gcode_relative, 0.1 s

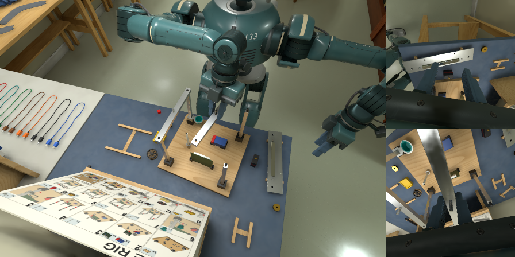R 422 24 290, 23 -6 -97, 28 96 0, 19. L 384 355 182, 22 -22 -95, 95 -19 26, 43. Base. Camera 775 105 805, -47 -22 -86, -32 94 -6

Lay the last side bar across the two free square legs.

T1 G91 G1 X4.3 Y19.5 Z-4.1 A-0.1 B-0.3 C2.8 S0.0
